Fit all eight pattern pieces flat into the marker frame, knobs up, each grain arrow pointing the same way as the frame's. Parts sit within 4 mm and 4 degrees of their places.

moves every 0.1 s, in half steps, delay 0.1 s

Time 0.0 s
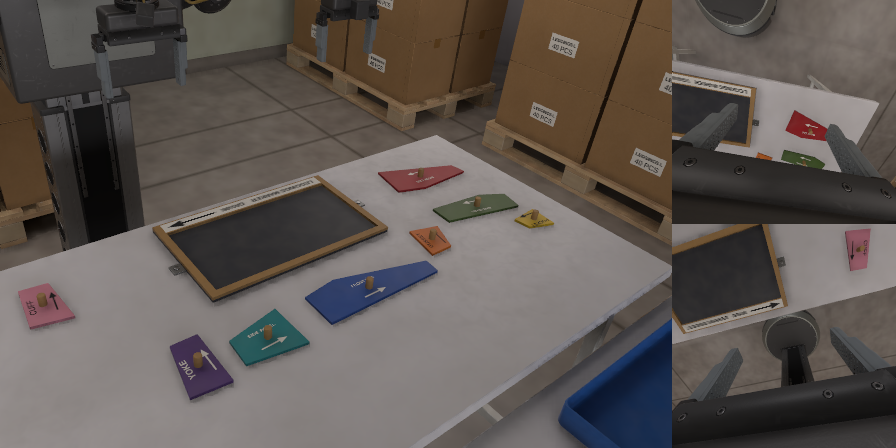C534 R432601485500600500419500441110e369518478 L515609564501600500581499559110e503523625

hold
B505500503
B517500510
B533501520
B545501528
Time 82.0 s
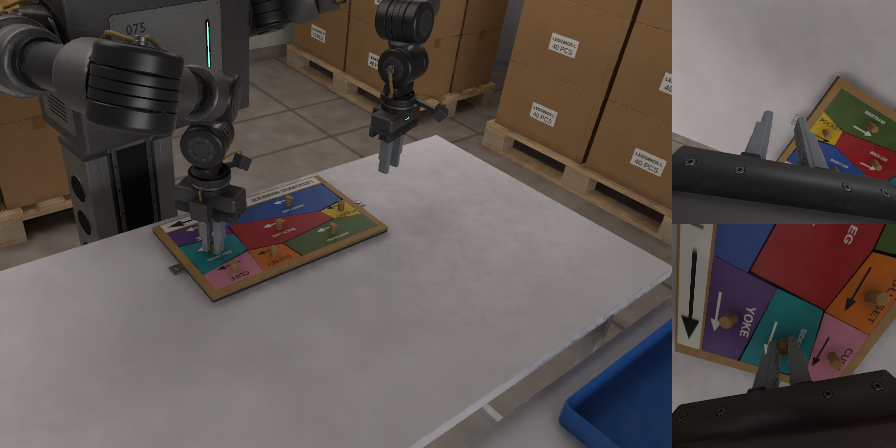C534 R459668470501600500595499469019e449571417 L540651524500600500442500419029e562560576

R498502501501500502500
R498498501501500502510
R500478500500500500500
R499458498500500500516
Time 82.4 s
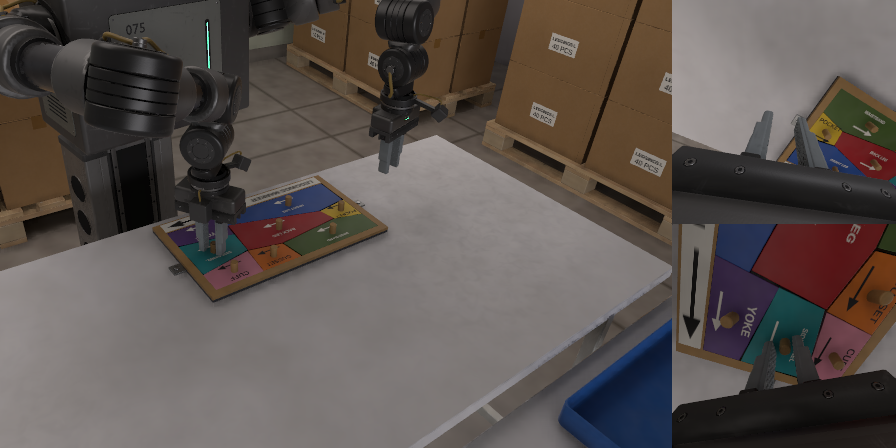C534 R459668470500600500595500469028e449572417 L540651524500600500441500419029e562560576

R499448491
R497450478500500500511
R495460455e451458468
R491468435500500500510
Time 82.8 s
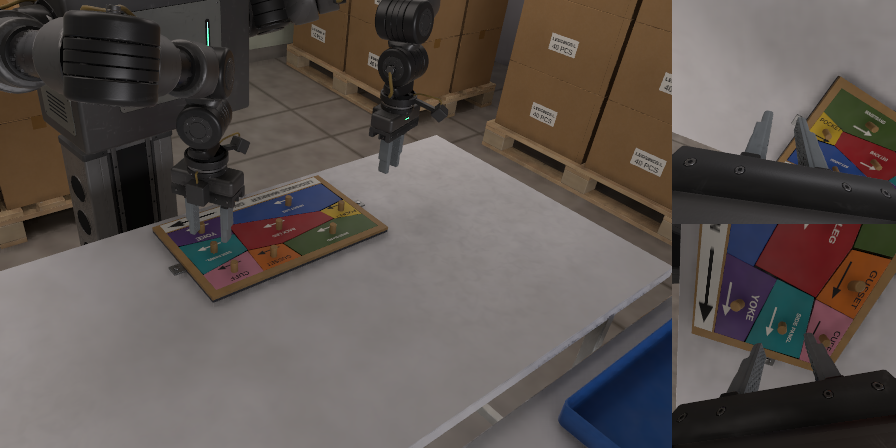C534 R459658467500600500595500469049e445563415 L540651524500600500441500419029e562560576

R488462413
R487452397500500500511
R486448390
R487448394
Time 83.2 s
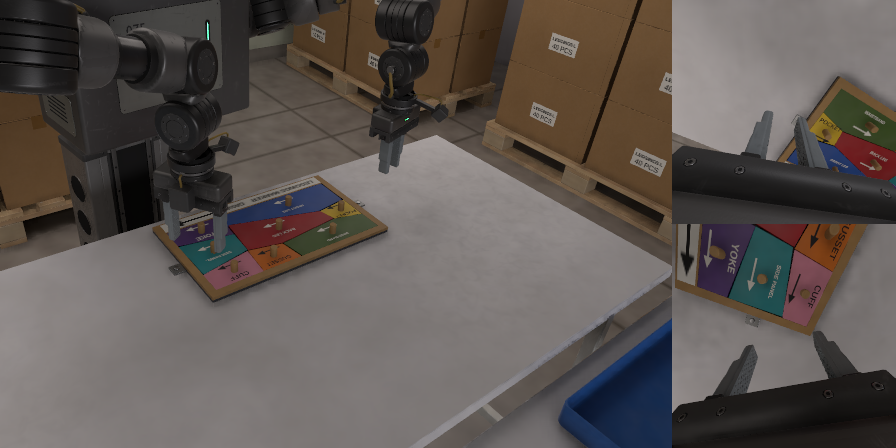C534 R456649447500600500595500469071e427556403 L540651524500600500441500419029e562560576

R487454409
R491464424e432476484
R494474446e457478494
R497484468e476480500
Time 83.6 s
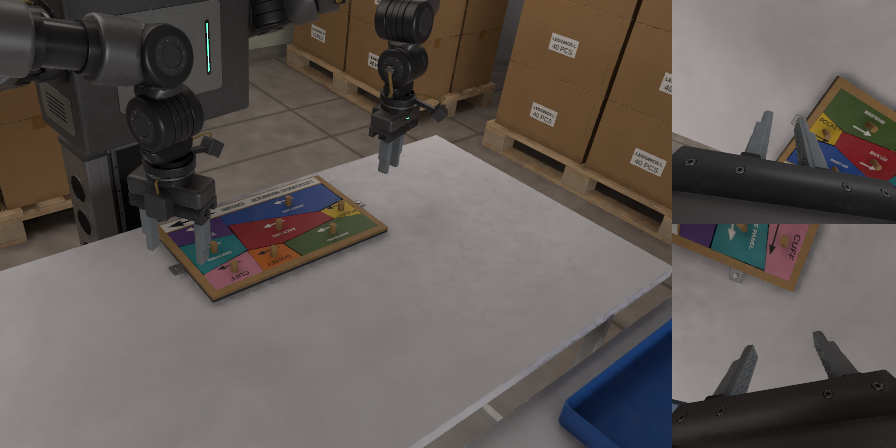C534 R454640429500600501595500469071e407551396 L540651524500600500442500419029e562560576

R498492487
R499498496
hold
hold
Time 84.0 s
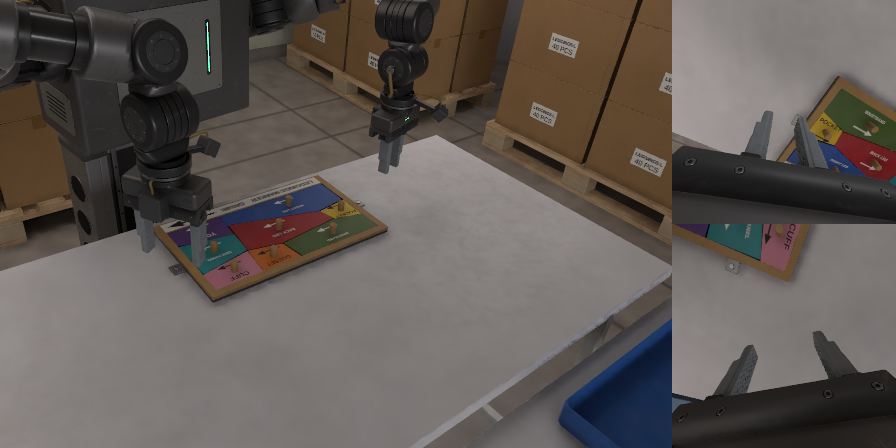C534 R453639426500600500595500469071e404548396 L540651524500600500442500419029e562560576

hold
hold
hold
hold
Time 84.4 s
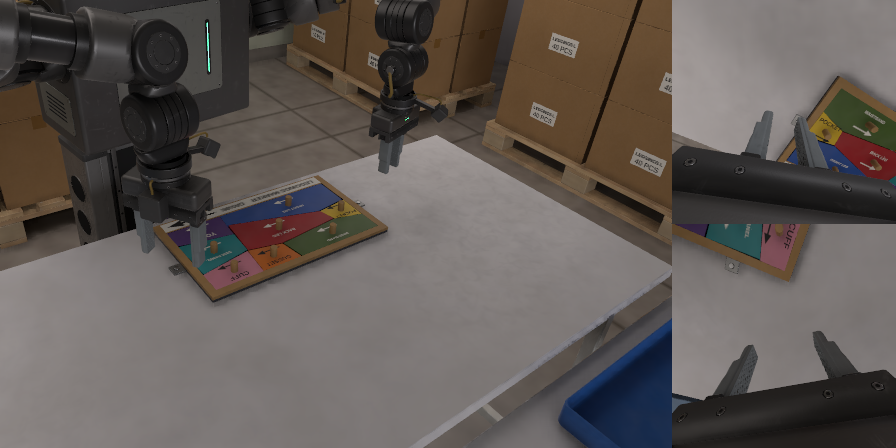C534 R453639426500600500595500469071e404548396 L540651524500600500441500419029e562560576

hold
hold
hold
hold
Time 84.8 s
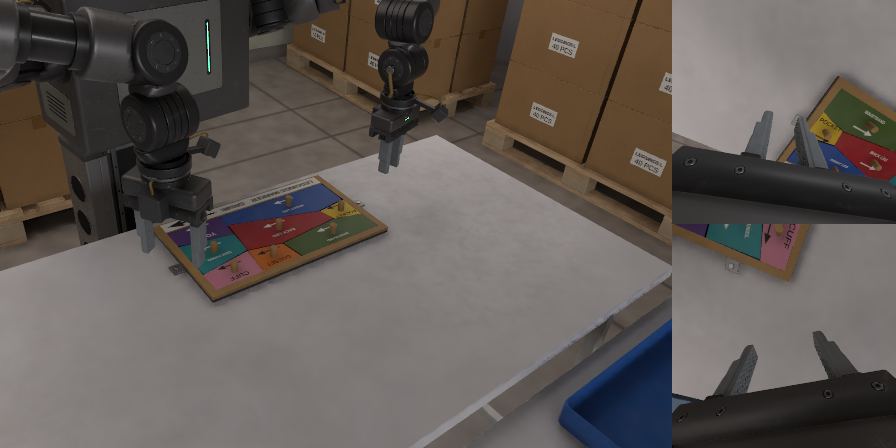C534 R453639426500600500595500469071e404548396 L540651524500600500441500419029e562560576

done
